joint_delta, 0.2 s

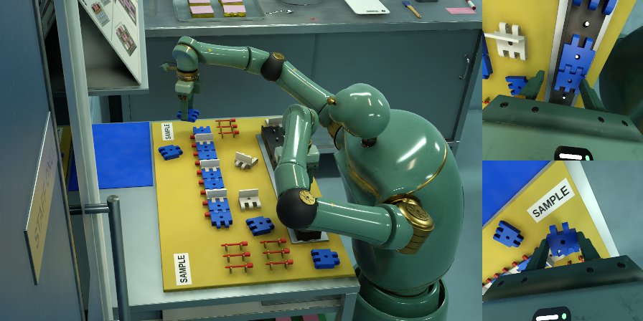R joints 142 50 -108 64 -123 129 -14, 630 -436 90, 1 0 -100, -36 -93 0, 54. L joints 132 11 -73 115 -106 123 -24, 378 0 84, 0 0 -100, -100 1 0, 68. Torso joints 107. Base. Camera 766 1327 1083, -15 -82 -56, -99 15 4

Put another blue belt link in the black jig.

R528590536706480548743488 L513489449401484489418504
